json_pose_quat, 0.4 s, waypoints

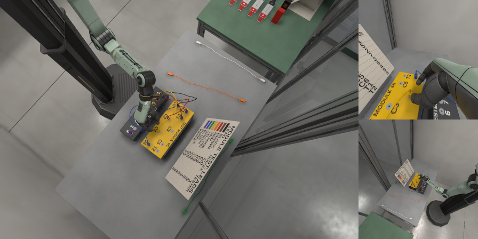R 352 -544 169, 35 -38 -86, -74 -67 0, 15, tips 19 32 148, 20 80 150, 8 53 88, -13 49 79. Base. Camera 455 -776 1289, 3 22 -98, 99 -11 0
{"arm": {"position": [0.352, -0.544, 0.169], "rotation": [0.108, 0.881, -0.392, 0.244], "gripper": 0.015, "thumb": [0.019, 0.032, 0.148], "index": [0.020, 0.080, 0.150], "middle": [0.008, 0.053, 0.088], "ring": [-0.013, 0.049, 0.079]}, "base": [0.000, 0.000, 0.000]}

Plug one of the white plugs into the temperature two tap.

{"arm": {"position": [0.351, -0.399, 0.197], "rotation": [-0.049, 0.948, -0.239, 0.204], "gripper": 0.017, "thumb": [0.020, 0.031, 0.148], "index": [0.020, 0.081, 0.150], "middle": [0.008, 0.053, 0.090]}}
